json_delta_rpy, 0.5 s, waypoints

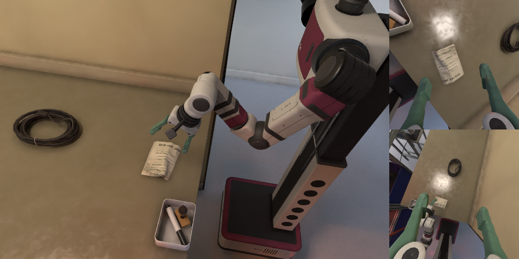R 513 59 638, 50 10 -86, 4 -99 -9, 100. L 469 221 156, 42 0 -91, 90 -13 42, 100. Camera 347 746 812, 6 -66 -75, -99 -16 6

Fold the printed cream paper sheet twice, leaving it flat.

{"done": true}
